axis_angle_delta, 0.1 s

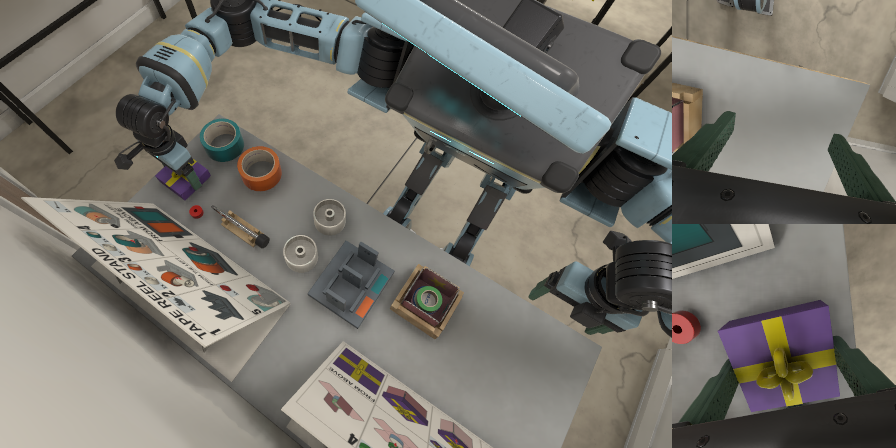R 476 -556 832, 0 0 -100, -5 -100 0, 88. L 336 283 952, 0 0 -100, 2 100 0, 94. Base. Camera 682 40 1644, -34 -24 -91, -56 83 -1

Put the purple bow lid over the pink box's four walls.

right position: 0.1 0.1 3.7; gripper: 7.9
left position: 0.0 0.0 0.0; rotation: 0.35 -0.86 0.37 0.1
base: 0.0 0.0 0.0
